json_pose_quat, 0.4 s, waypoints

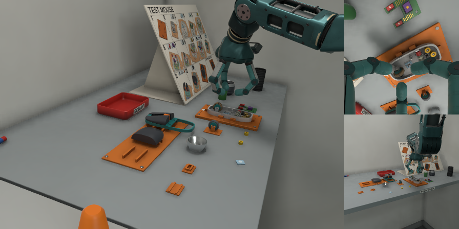R 231 -381 61, 0 0 -100, 17 98 0, 33, tips 0 -25 136, 21 12 137, -22 13 137. Base. Camera 633 317 307, -31 -87 -38, -95 30 8
{"arm": {"position": [0.231, -0.381, 0.061], "rotation": [0.001, -0.087, -0.996, 0.002], "gripper": 0.033, "thumb": [0.000, -0.025, 0.136], "index": [0.021, 0.012, 0.137], "middle": [-0.022, 0.013, 0.137]}, "base": [0.000, 0.000, 0.000]}

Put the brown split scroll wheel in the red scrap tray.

{"arm": {"position": [0.251, -0.374, 0.051], "rotation": [0.001, -0.087, -0.996, 0.001], "index": [0.021, 0.013, 0.137]}}
